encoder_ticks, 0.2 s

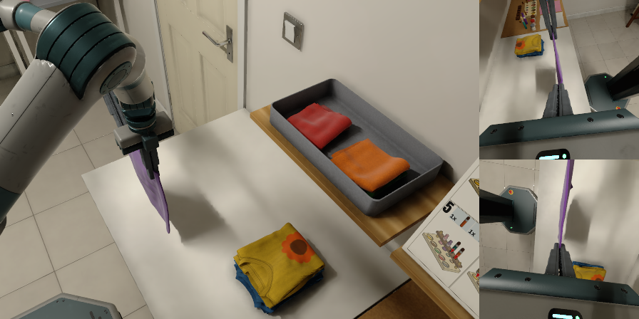R joints 136 7 -142 117 -51 40 -22, 500 -65 302, 0 1 -100, 100 0 0, 3. L joints 87 60 -87 122 -70 56 -34, 502 147 310, 0 -65 -76, -100 0 0, 3. Torso joints 782. Base. Camera 297 -793 1115, 37 58 -73, 84 -54 0
3594,2133,428,3382,1471,2499,1802,3,3037,2732,1055,3441,1247,2683,1657,3,782,0,0,2048

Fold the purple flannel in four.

3595,2132,427,3382,1471,2500,1803,0,3037,2733,1054,3442,1246,2684,1660,0,782,0,0,2048
